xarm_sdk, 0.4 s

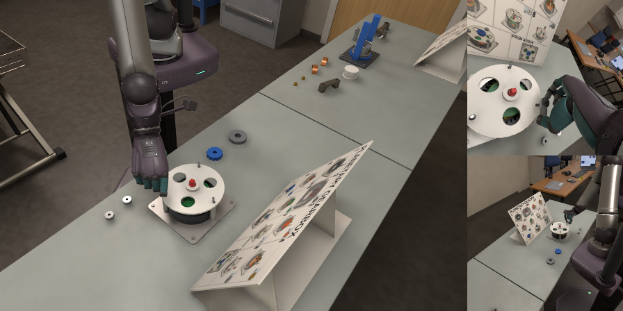R 449 -188 887, 0 0 -100, 94 -34 0, 9, tips 18 30 106, 18 63 108, 6 45 63, -10 42 56, -22 42 51. Base. Camera 941 -363 1518, -56 43 -71, 56 83 7
arm.set_servo_cartesian([449.2, -188.1, 886.7, -179.9, -0.3, 70.1])
arm.set_gripper_position(77)
arm.move_thumb(18.0, 30.1, 106.3)
arm.move_index(17.7, 62.6, 108.1)
arm.move_middle(6.2, 45.1, 62.9)
arm.move_ring(-10.1, 41.9, 56.1)
arm.move_little(-22.0, 41.5, 50.7)
base.move(0.0, 0.0, 0.0)

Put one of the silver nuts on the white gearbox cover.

arm.set_servo_cartesian([447.5, -184.8, 887.0, -179.9, -0.2, 70.1])
arm.set_gripper_position(0)
arm.move_thumb(18.2, 35.2, 104.1)
arm.move_index(19.3, 55.8, 104.8)
arm.move_middle(6.3, 44.4, 62.6)
arm.move_ring(-10.5, 41.3, 56.8)
arm.move_little(-21.4, 41.1, 50.9)
